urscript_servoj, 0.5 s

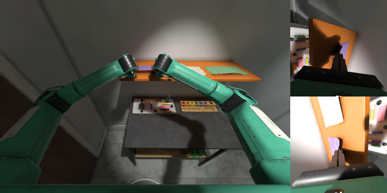R joints 76 25 -66 99 -150 86 152, 749 -84 446, 81 -1 -58, -58 0 -81, 2. L joints 76 25 -67 99 -150 85 152, 751 84 446, 81 0 -58, 58 0 81, 2. Torso joints 754. Base. Head 0 43. Camera 140 0 770, 73 0 -68, 0 -100 0
servoj([1.3301, 0.4378, -1.1581, 1.7206, -2.6227, 1.4931, 2.6593]) # right
rq_move(250) # right
servoj([1.3307, 0.4432, -1.1608, 1.7194, -2.6183, 1.4797, 2.6597]) # left
rq_move(250) # left
set_torso([0.754])
set_base([0.000, 0.000, 0.0000])
set_head([0.0016, 0.7490])

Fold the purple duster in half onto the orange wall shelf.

servoj([1.3130, 0.4501, -1.1629, 1.7601, -2.6488, 1.4993, 2.6828]) # right
rq_move(248) # right
servoj([1.3140, 0.4555, -1.1665, 1.7633, -2.6460, 1.4901, 2.6839]) # left
rq_move(255) # left
set_base([0.000, 0.000, 0.0001])
set_head([0.0046, 0.7487])
